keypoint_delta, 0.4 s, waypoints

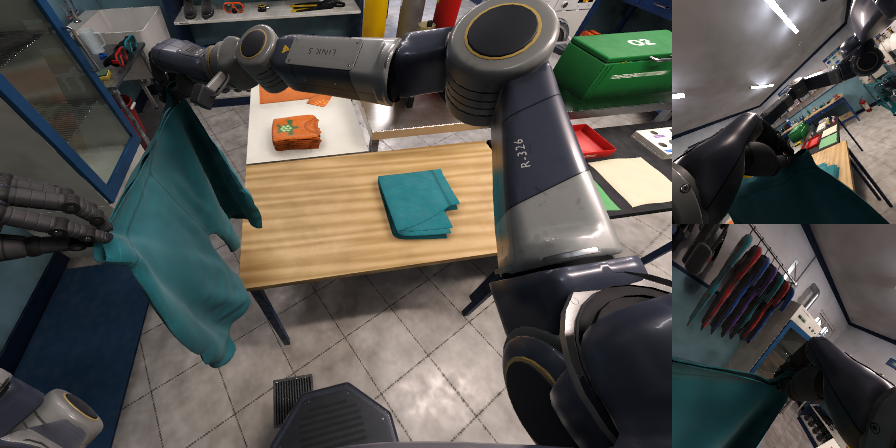R -314 267 499, -60 77 22, -72 -64 26, 0, tips 14 41 125, 22 52 126, 4 52 126, -12 47 122, -27 49 109. L -287 267 184, 66 68 31, -62 73 -28, 0, tips 14 -40 125, 22 -52 126, 3 -50 126, -12 -46 122, -28 -49 109. Base. Camera 1604, -1 80 60, 100 1 0

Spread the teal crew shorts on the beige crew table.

R446500474499499499499499499t505534483i497479490m501489494l500500500 L471502473500496507499496507t505465483i497520490m502509495r500499500l500499500 B500500500
